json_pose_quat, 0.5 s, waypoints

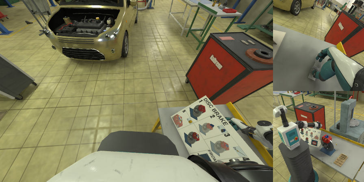R 288 -645 765, 4 21 -98, 99 -16 1, 41, tips 15 18 124, 24 74 126, 6 74 125, -10 40 66, -22 39 60. Base. Camera 71 -3 1478, 58 4 -81, 5 -100 -1
{"arm": {"position": [0.288, -0.645, 0.765], "rotation": [0.066, -0.756, -0.646, -0.083], "gripper": 0.041, "thumb": [0.015, 0.018, 0.124], "index": [0.024, 0.074, 0.126], "middle": [0.006, 0.074, 0.125], "ring": [-0.010, 0.040, 0.066], "little": [-0.022, 0.039, 0.060]}, "base": [0.000, 0.000, 0.000]}

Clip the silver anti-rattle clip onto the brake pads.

{"arm": {"position": [0.288, -0.645, 0.764], "rotation": [0.066, -0.756, -0.646, -0.082], "gripper": 0.025, "thumb": [0.015, 0.026, 0.125], "index": [0.024, 0.063, 0.126], "middle": [0.007, 0.066, 0.126], "little": [-0.021, 0.039, 0.060]}}
